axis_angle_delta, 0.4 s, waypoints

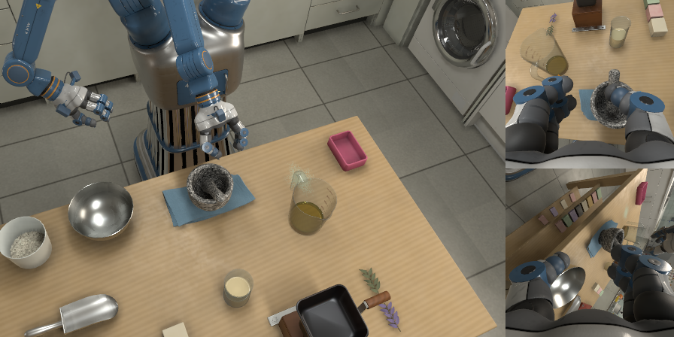R 357 -368 203, 36 64 -68, 34 59 73, 50, tips 0 -37 116, 15 35 118, -15 36 117. L 589 -88 238, 74 12 -66, 9 -99 -9, 38, tips 0 31 116, 15 -30 117, -15 -29 117. Camera 1215 -389 1238, -46 28 -84, 40 91 9

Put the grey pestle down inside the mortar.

right position: 0.0 0.0 0.0; gripper: 5.0; thumb: 0.0 0.0 0.0; index: 0.0 -0.1 -0.1; middle: 0.0 0.0 0.0
left position: -0.9 4.9 2.7; rotation: 0.38 0.35 0.86 0.2; gripper: 3.8; thumb: 0.0 0.0 0.0; index: 0.0 0.1 0.0; middle: 0.0 0.0 0.0
